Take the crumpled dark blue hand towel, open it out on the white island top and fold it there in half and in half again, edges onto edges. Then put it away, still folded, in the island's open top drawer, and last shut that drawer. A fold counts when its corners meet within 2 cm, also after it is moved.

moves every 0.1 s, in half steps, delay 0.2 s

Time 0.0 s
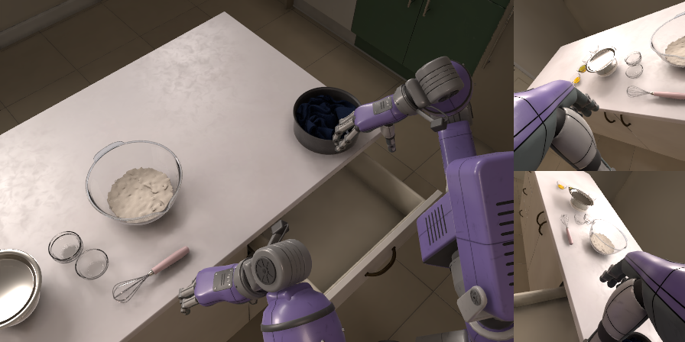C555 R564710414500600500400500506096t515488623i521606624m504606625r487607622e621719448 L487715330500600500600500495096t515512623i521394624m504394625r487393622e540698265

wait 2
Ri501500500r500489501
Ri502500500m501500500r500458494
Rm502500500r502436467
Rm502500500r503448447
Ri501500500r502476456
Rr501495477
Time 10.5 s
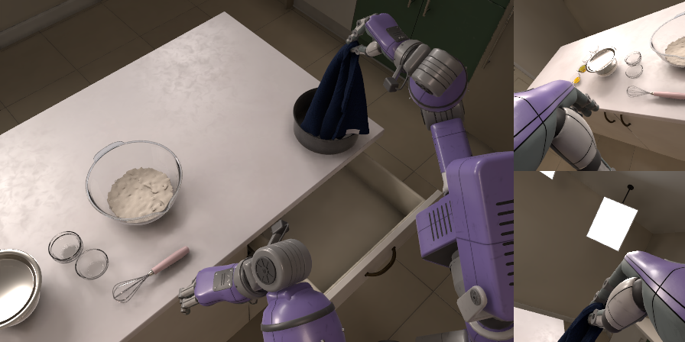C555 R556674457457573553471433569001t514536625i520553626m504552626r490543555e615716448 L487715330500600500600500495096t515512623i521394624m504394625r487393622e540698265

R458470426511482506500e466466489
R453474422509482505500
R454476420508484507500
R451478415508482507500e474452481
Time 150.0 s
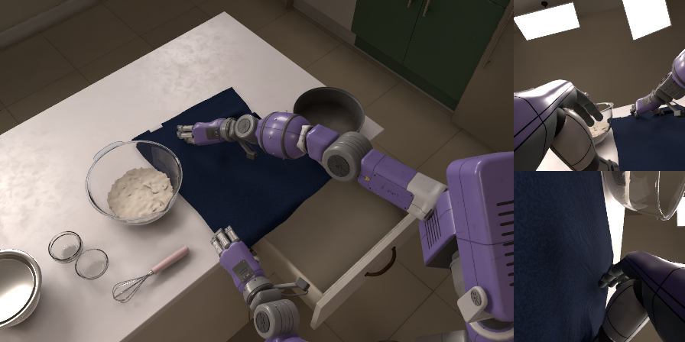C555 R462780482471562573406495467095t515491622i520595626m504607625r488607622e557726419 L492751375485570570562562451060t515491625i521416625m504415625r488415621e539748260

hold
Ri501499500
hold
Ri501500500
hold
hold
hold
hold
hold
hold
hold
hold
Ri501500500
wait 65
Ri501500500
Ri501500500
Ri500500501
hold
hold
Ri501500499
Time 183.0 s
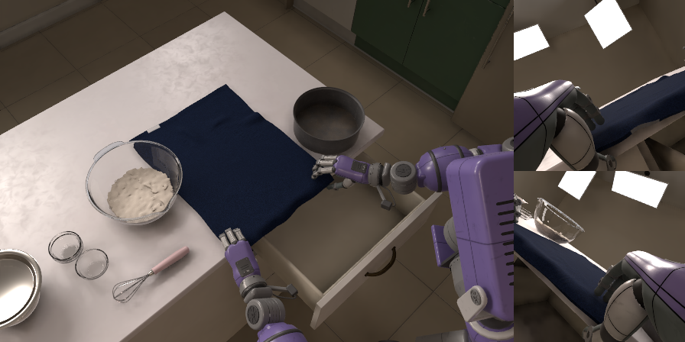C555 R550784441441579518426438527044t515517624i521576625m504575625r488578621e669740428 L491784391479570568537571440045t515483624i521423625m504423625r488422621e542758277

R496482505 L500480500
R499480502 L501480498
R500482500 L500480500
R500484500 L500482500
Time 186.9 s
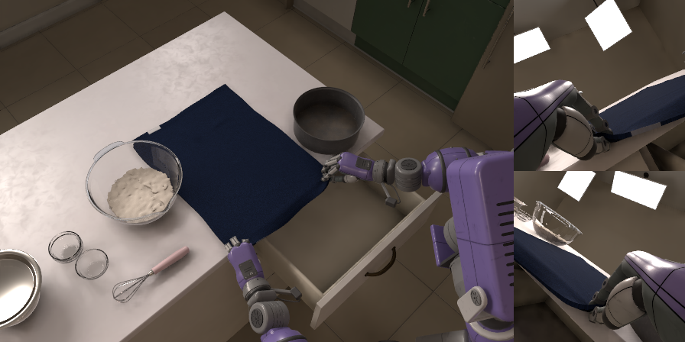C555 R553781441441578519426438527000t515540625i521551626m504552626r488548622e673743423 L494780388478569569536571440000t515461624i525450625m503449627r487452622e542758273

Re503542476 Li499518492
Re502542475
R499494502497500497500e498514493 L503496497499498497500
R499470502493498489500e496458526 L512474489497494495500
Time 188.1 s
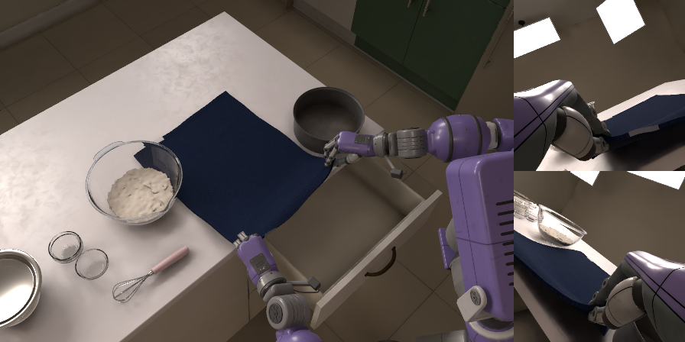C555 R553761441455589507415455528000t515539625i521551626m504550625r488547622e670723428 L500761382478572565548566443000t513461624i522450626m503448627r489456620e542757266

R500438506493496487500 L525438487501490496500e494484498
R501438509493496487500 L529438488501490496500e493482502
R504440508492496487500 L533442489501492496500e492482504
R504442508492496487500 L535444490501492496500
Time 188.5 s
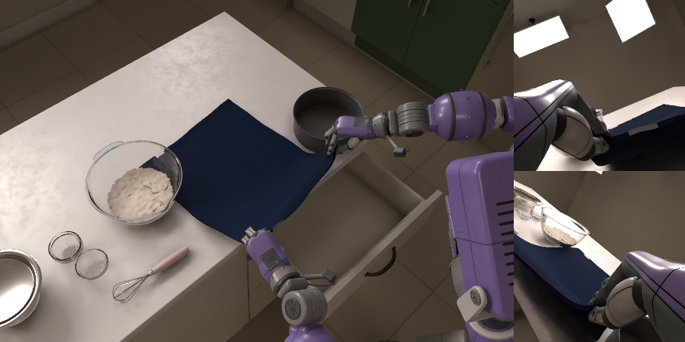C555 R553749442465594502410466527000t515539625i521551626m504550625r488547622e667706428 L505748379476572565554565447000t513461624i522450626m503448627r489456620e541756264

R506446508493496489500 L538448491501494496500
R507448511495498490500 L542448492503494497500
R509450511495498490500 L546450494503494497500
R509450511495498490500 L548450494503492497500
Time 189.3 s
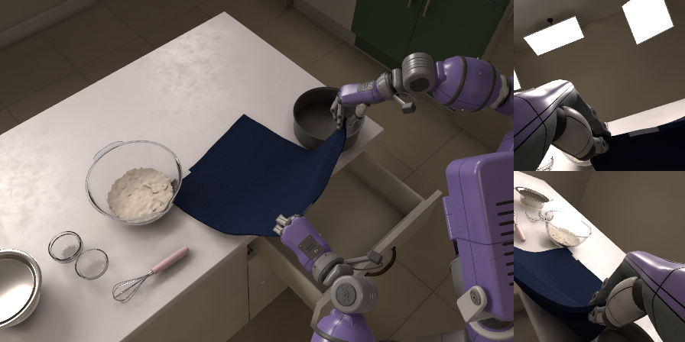C555 R557727446481598492405483525000t515539625i521551626m504550625r488547622e661702431 L523727375473571565562564455000t513461624i522450626m503448627r489456620e538748268

L504496499
hold
hold
R500500500
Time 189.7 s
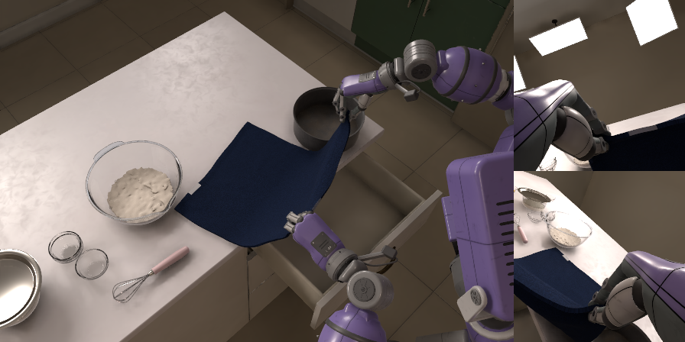C555 R558723447483598490404486525000t515539625i521551626m504550625r488547622e659701432 L526723375472571565563564457000t513461624i522450626m503448627r489456620e536740268

hold
hold
hold
hold
hold
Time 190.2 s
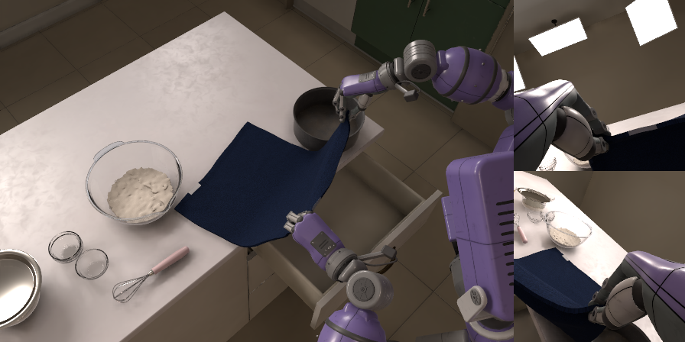C555 R558723447483598490404486525000t515539625i521551626m504550625r488547622e659701432 L526723375472571565563565457000t513461624i522450626m503448627r489456620e536740268

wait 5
R503492497501498498500 L504488495499500497500
R508486496 L507476492e494466492
R509482497499500497500 L508470488499500497500e494450486
R509482497499500496500 L508472488499500496500e496454486
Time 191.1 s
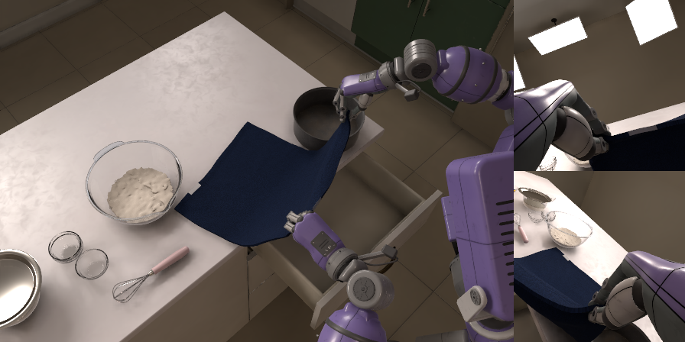C555 R558722447484598490404487524000t515539625i521551626m504550625r488547622e659701432 L527721374472571564564564457000t513461624i522450626m503448627r489456620e536740268

R508482496499500496500 L507472490
R508484496 L505474491499498496500
L504484493
R504496501 L503494497
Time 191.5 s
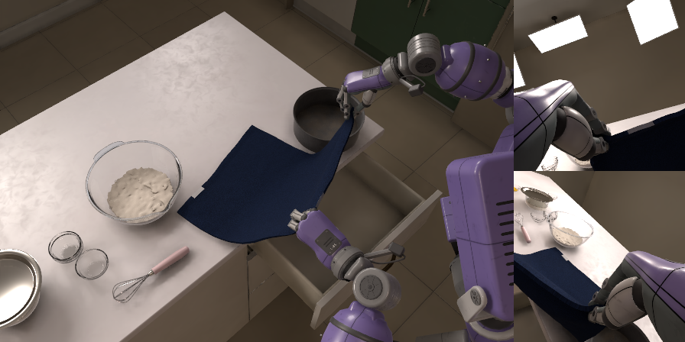C555 R560719446486598489404489524000t515540625i521551626m504550625r488547622e659699432 L528716372474572564565562456000t513461624i522450626m503448627r489456620e535731266

hold
hold
R500500500
hold
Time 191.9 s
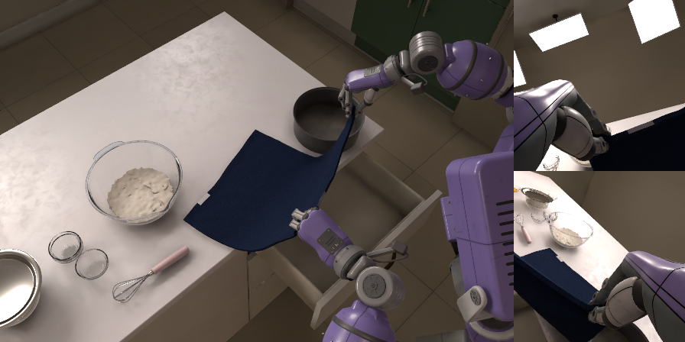C555 R561718446486598489404489525000t515540625i521551626m504550625r488547622e659699432 L529714372474573563566561457000t513461624i522450626m503448627r489456620e535729266

hold
hold
hold
hold
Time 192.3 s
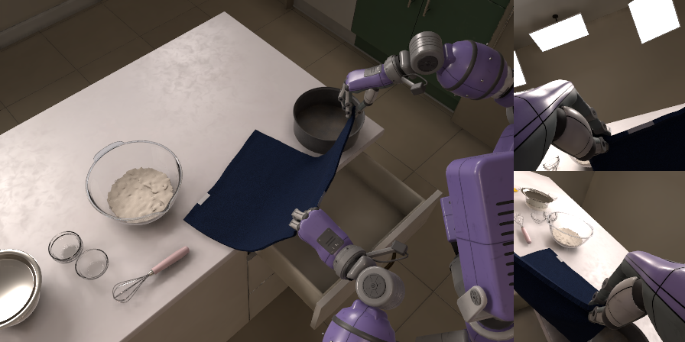C555 R561718446486598489404489525000t515540625i521551626m504550625r488547622e659699432 L529714372474573563566561457000t513461624i522450626m503448627r489456620e535729266

hold
hold
hold
hold
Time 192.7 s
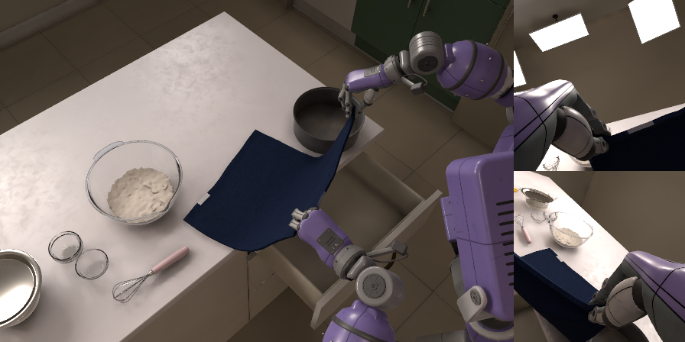C555 R561718446486598489404489525000t515540625i521551626m504550625r488547622e659699432 L529714372474573563566561457000t513461624i522450626m503448627r489456620e535729266

hold
R493518502499502497500 L486516506502502501500
R486536504 L471534512
R482546505499502496500 L462544515503502499500
R481544507 L462542515
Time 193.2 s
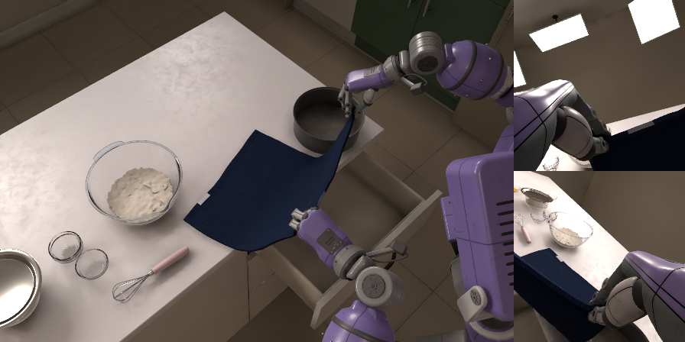C555 R560719446486598489404490525000t515540625i521551626m504550625r488547622e659699432 L528715372474572564566562457000t513461624i522450626m503448627r489456620e535730266

R481542509501504498500 L462544515503502499500
R478538510499504497500 L464542516503502497500
R473532512499504496500 L462538515
R469524518499502496500 L461534517503502499500
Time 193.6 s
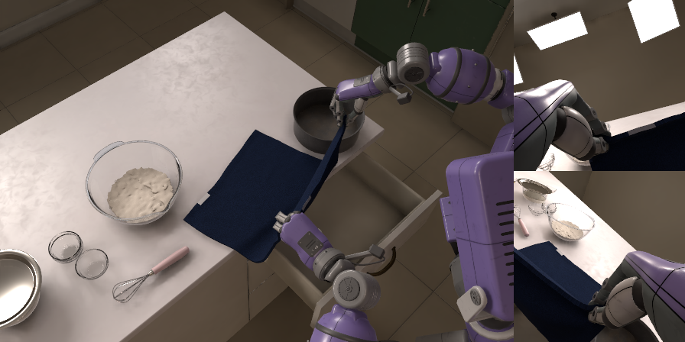C555 R556728447488599489404492527000t515540625i521551626m504550625r488547622e657700433 L520724375476572565566562457000t513461624i522450626m503448627r489456620e536737265

R466520521499502496500 L460532521
R464514520499502496500 L459526523500502500500
R461510523499502496500 L457520524
R459508525499502496500 L454514525
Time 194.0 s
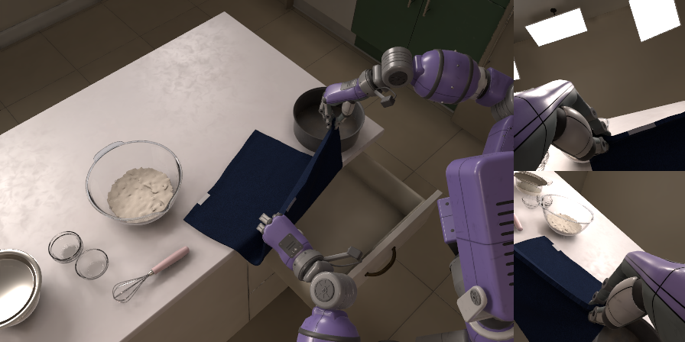C555 R550734450491599488404495529000t515540625i521551626m504550625r488547622e650700437 L512731379478571567566562457000t513461624i522450626m503448627r489456620e537742266

R460510527499500496500 L452512527
R458512527499500496500 L451510529
R461514525499502496500 L453512529499500502500
R461516523 L453514529499500504500
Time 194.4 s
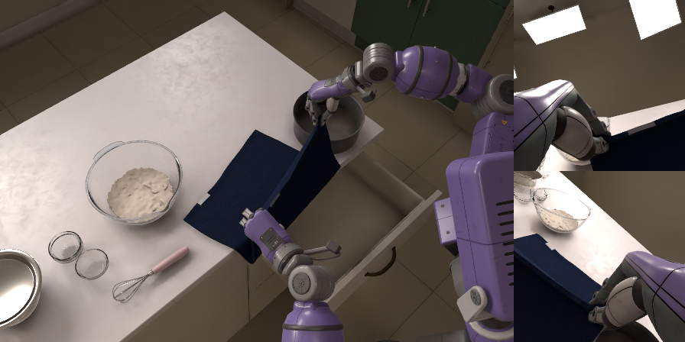C555 R542736455495599487404499529000t515540625i522551626m504550625r488547622e640702442 L503735385478571567566561456000t513461624i522450626m503448627r489456620e536742271

R463518524501502498500 L456518528499500504500
R461518523501502498500 L456520528499500504500
R461520523 L456524526498498506500
R461522523499500497500 L456524526498498506500
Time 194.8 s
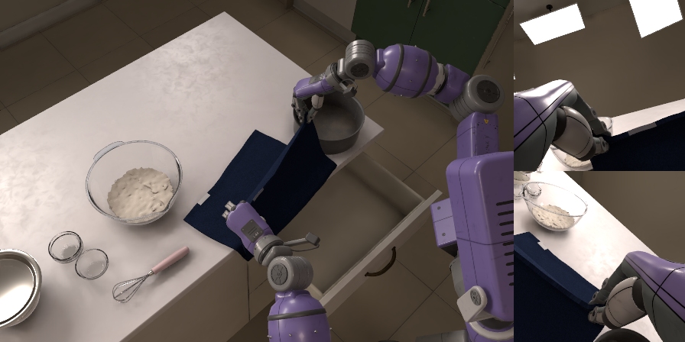C555 R534739460497599487405501530000t515540625i522551626m504550625r488547622e630707445 L493738391477571566564562455000t513461624i522450626m503448627r489456620e536741277

R461522523 L457526529498498506500
R466520523501502498500 L461522525
R479514514501502498500e454562500 L474514515499500504500
Re475532498
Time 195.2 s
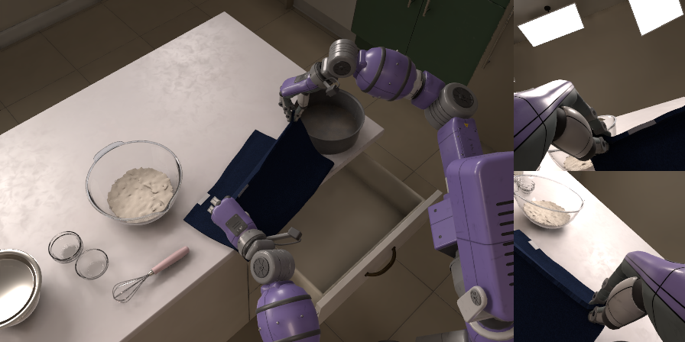C555 R526743465498599486405503531000t515540625i522551626m504550625r488547622e619718448 L484743397474571565562564455000t513461624i522450626m503448627r489456620e537740285

hold
hold
hold
hold
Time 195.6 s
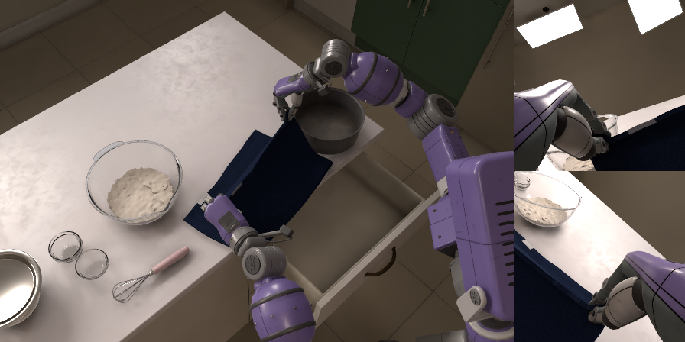C555 R524745467499599486405504531000t515540625i522551626m504550625r488547622e612726448 L481745399473571565561565454000t513461624i522450626m503448627r489456620e537739288

hold
hold
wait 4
R489518509 L489514507499498502500e499490508
R476536517501500498500 L479530514498498506500e502490520
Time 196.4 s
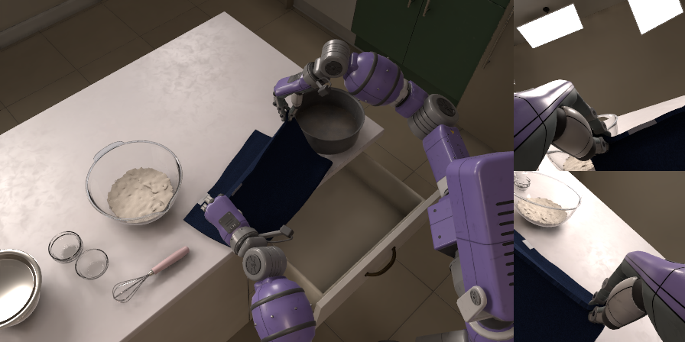C555 R524745467499599486405504531000t515540625i522551626m504550625r488547622e613726448 L481745399473571565561565454000t513461624i522450626m503448627r489456620e537739288

R466548521499500496500 L471538518498498508500e506494527
R466544521 L474536517498498508500e507502530
R469544519499500497500 L477536514497498510500e509510532
R471546518499500497500 L479536514497498510500
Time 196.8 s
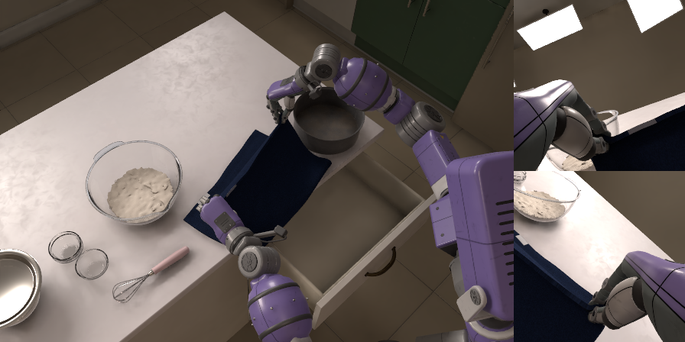C555 R519752470501599485405505531000t515540625i522551626m504550625r488547622e606732447 L477751401470571563559566454000t513461624i522450626m503448627r489456620e537738291

R474542517 L477536514498496508500
R477538514501500498500 L479536512498496508500
R481534513 L484534510498498508500
R482536511 L487532508500498506500
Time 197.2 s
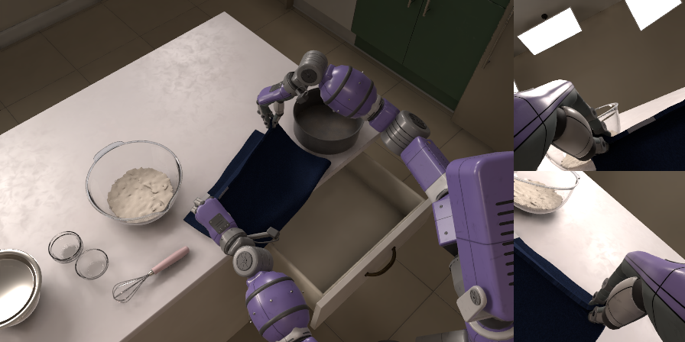C555 R513761474502599484405507531000t515540625i522551626m504550625r488547622e598737445 L472758404464570561556569454000t513461624i522450626m503448627r489456620e540741298

R484536512 L489532507500496506500
R484534510501500498500 L491534508498496506500
R484534510 L492534506498496506500
R484536510 L492530504498498506500
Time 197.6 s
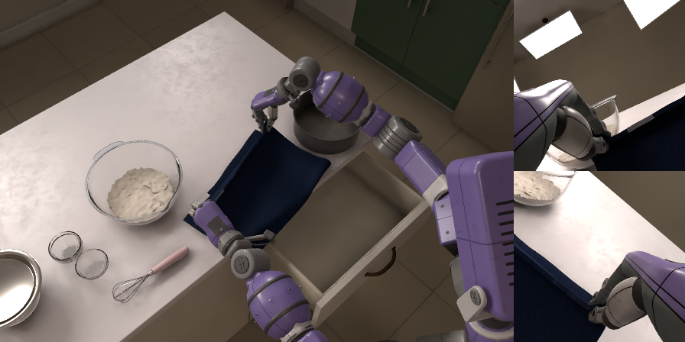C555 R509768476503599484405508531000t515540625i522551626m504550625r488547622e593740443 L469765406460569560554571455000t513461624i522450626m503448627r489456620e544747305

R484536510 L492532504498498506500
R487532508 L492528504498496508500
R492520506 L497520503
R497508503
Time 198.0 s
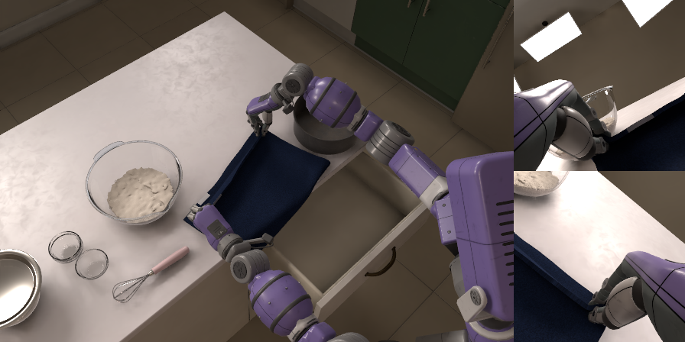C555 R506776478504599484405508531000t515540625i522551626m504550625r488547622e588742441 L468772407456568559552572455000t513461624i522450626m503448627r489456620e548750311

hold
hold
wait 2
R497498501t503527488i498482492
R495498503t502515493i499493497m500502499r499508501
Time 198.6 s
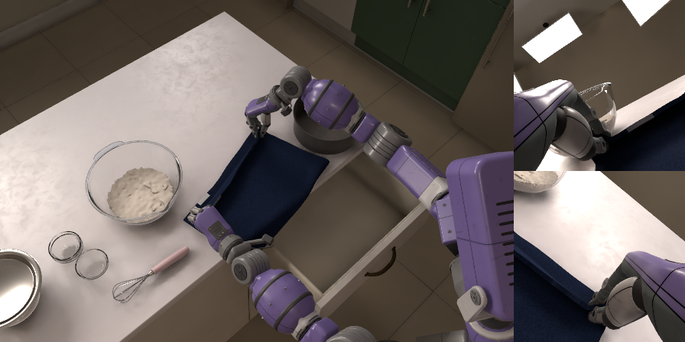C555 R505777478503599484405508531000t515540625i522551626m504550625r488547622e587742440 L467774407455568558551573455000t513461624i522450626m503448627r489456620e551751314

R493498502t500493499i500513501m500513500r499521502
R495498503t500476500i500523501m500524501r499529501
R493496502t501473500i500527499m501522500r500521499
R493496502i500520498m501516500r501510498
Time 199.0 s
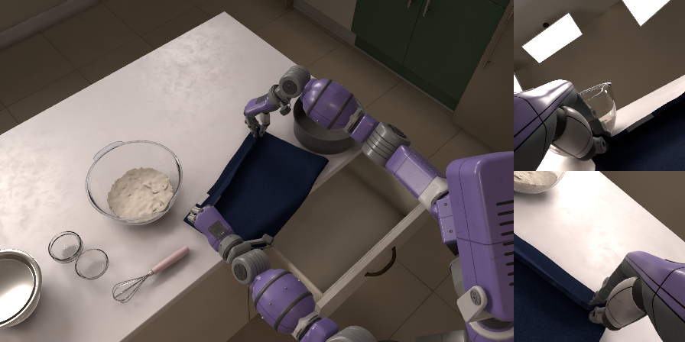C555 R504777479503599484405508531000t515540624i521553626m504554625r487555623e586742439 L467773407455568558551573455000t513461624i522450626m503448627r489456620e551751314

R491498501t500492500i500509499m500509500r501507499
R493496502i500502500
R493486502r500504500
R495474503m500501500
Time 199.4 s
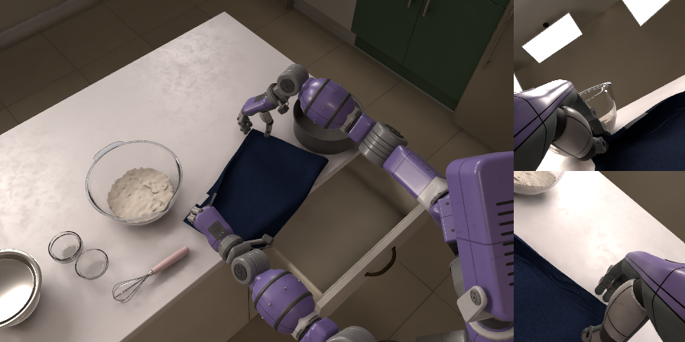C555 R503776479504599484405508531049t515514624i521580625m504577625r487576622e583741438 L467773407455568558551573455000t513461624i522450626m503448627r489456620e551751314

R497466501
R500460500
R504450499
R507446498
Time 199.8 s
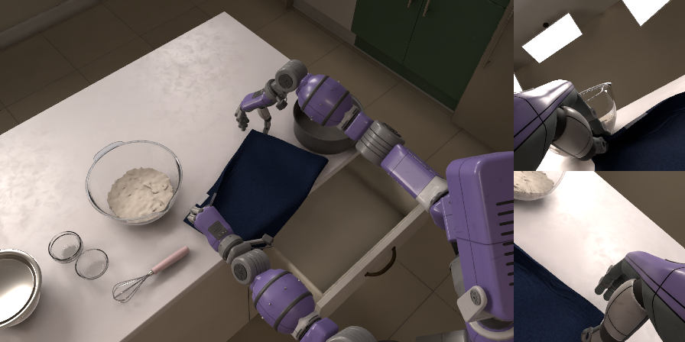C555 R502772480503599484405508531050t515514625i521579626m504579625r488580622e581738438 L467773407455568558551573455000t513461624i522450626m503448627r489456620e551751314

R505464497
R503486499
hold
hold
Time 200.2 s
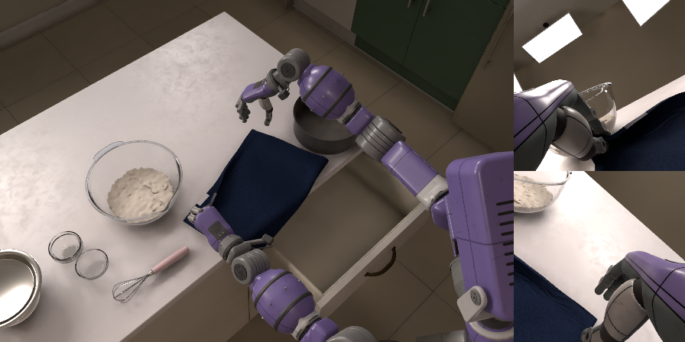C555 R503763479503599485405508531050t515514625i521579626m504579625r487580622e581734438 L467773407455568558551573455000t513461624i522450626m503448627r489456620e551751314

hold
L500498500t505474489r500499500
L498496499t504484494i498506497m501503497r499492501
L498494499t503506499i499488501m500488499r498481503
L500492500t502520500i500475500m501477499r499473502
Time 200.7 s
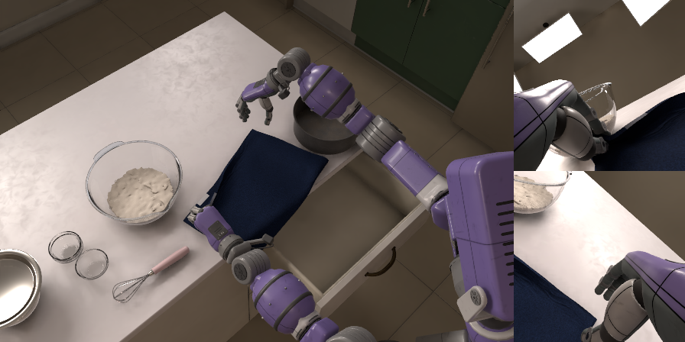C555 R503762479503599485405508531050t515514625i521579626m504579625r487580622e581734438 L467773407455568558551573455000t513461624i522450626m503448627r489456620e551751314

L500490500t503524500i499475499r500472501
L499488502i500482499m500484500r501483499
L499484502t500508500i500493499
L499480502m500497499
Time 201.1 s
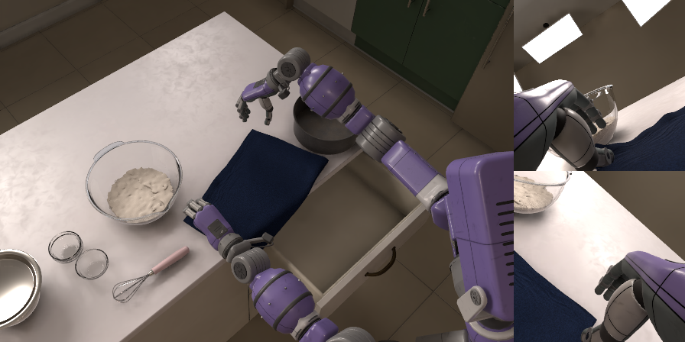C555 R503762479503599485405508531050t515514625i521579626m504579625r487580622e581734438 L467771407455568558551573455037t515479624i521427626m504427626r487427623e550751313

L498474499501504496500
L499468497502506492500
L502460492503506490500
L511456487505506491500i500501500
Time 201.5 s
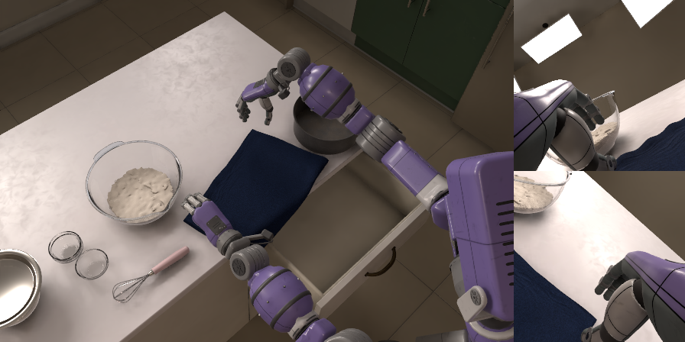C555 R503762479503599484405508531050t515514625i521579626m504579625r487580622e581734438 L467767408457568559552572454046t515484624i521423625m504423625r488423622e549749312

L520448469506508487500e461482423
L530448451505508485500e454472400
L540458433504508482500e461476385
L546468427503508484500e475492387
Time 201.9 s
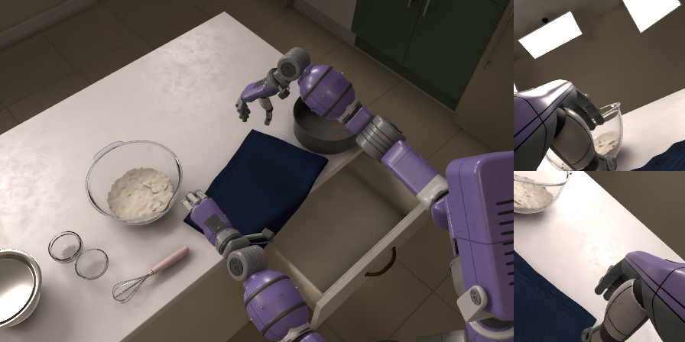C555 R503762479504599484405508531050t515514625i521579626m504579625r487580622e581734438 L470757403465569563555570454046t515484624i521423625m504423625r488423622e542745302

L533482450503506490500
hold
L502500501501502498500
hold
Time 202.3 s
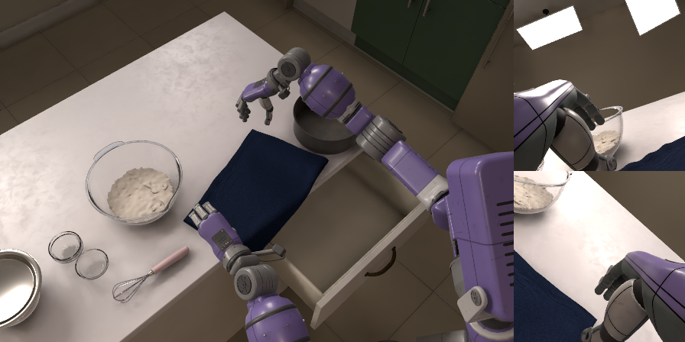C555 R503762479503599485405508531050t515514625i521579626m504579625r487580622e581734438 L478751392473570566559566453045t515484624i521424625m504423625r488423622e537742282

hold
L501500498
Rt500494500i500508499m500503500r500501500
Rt499478499i500525495m500517498r500509499
Rt499462492i500540488m500534492r500522497
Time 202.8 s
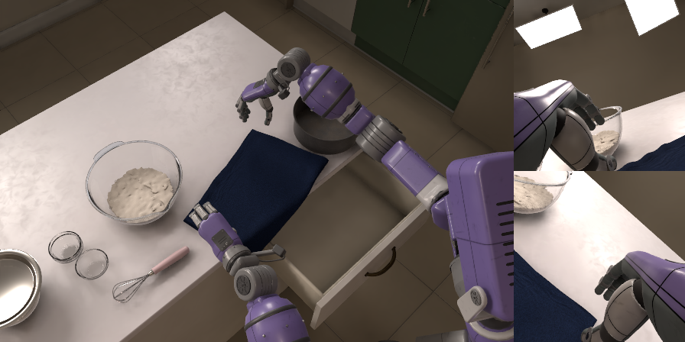C555 R503762479504599485405508531050t515514625i521579626m504579625r487580622e581734438 L478751392474571566559566453045t515484624i521424625m504423625r488423622e537742282

Rt500461485i500538485m500541486r500540488
Rt500470483i500525487m500535484r500539485
Rt499484487i500514491m500520489r500527487
Rt500493494r500513492
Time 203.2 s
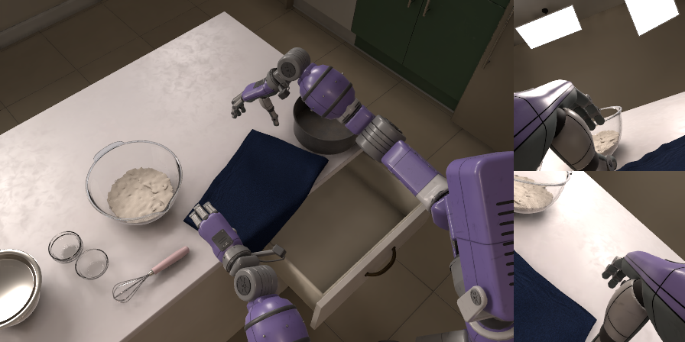C555 R503762479504599485405508531096t514480619i521616616m504610619r487602619e581734438 L478751392474571566559566453045t515484624i521424625m504423625r488423622e537742282

Rt501497498i500503498r500506496
R499500497501504498500t501499499r500503498 L501502498
R499502483503522497500 L511504487500502500500
R501502465507540498500 L522506471
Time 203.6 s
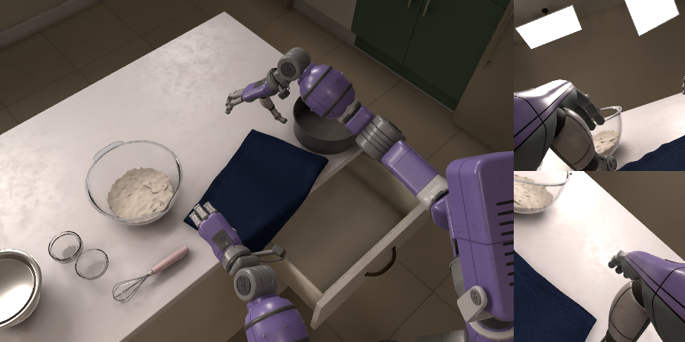C555 R503762479503599485405508531096t514464607i521630607m504630608r487630605e581734438 L478751392474571566559566453045t515484624i521424625m504423625r488423622e537742282

R503502451511550499500 L529506463500504500500
R501502450511552499500 L529508463
R499504451509552499500 L528510465498504499500
R497506451509552499500 L528510465497504501500
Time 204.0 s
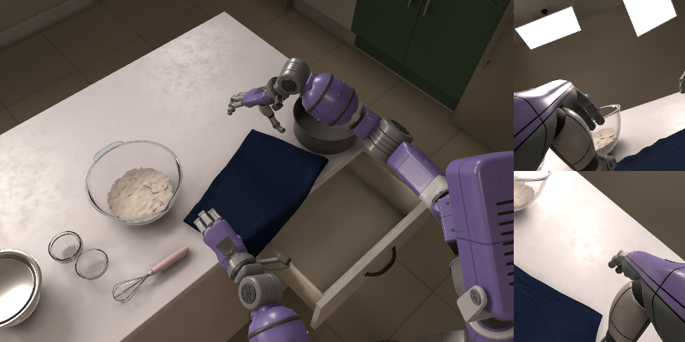C555 R503763473502599489416507553096t515464606i521630607m504630608r487631604e588739441 L481752387475571566558566452045t515484624i521424625m504423625r488423622e537745275

R499506451509552499500 L529510467499504502500
R499508449509552499500 L529512469500504500500
R501508450507552498500 L527514473500506500500
R500512448505552497500 L526516477499506502500
